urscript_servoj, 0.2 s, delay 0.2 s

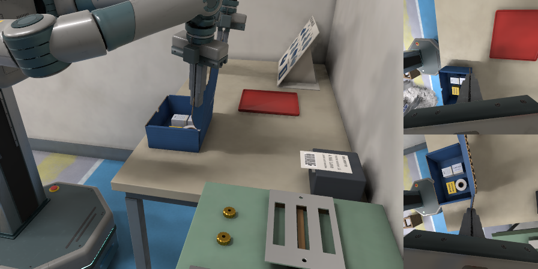R joints 92 20 -77 59 -86 102 -29, 742 -146 966, -10 13 -99, 93 -34 -14, 2. L joints 95 21 -83 56 -81 100 -41, 747 163 967, -12 -13 -98, 97 19 -14, 2. Torso joints 617. Base. Camera 923 -908 1313, -19 85 -50, 98 21 -1
servoj([1.6024, 0.3550, -1.3359, 1.0317, -1.5094, 1.7834, -0.5103]) # right
rq_move(251) # right
servoj([1.6553, 0.3610, -1.4519, 0.9711, -1.4145, 1.7536, -0.7236]) # left
rq_move(251) # left
set_torso([0.617])
set_base([0.000, 0.000, 0.0000])

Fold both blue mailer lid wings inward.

servoj([1.6047, 0.3906, -1.3448, 1.1715, -1.5249, 1.7608, -0.1131]) # right
rq_move(248) # right
servoj([1.6629, 0.4186, -1.4621, 1.1424, -1.4252, 1.7045, -0.2830]) # left
rq_move(248) # left
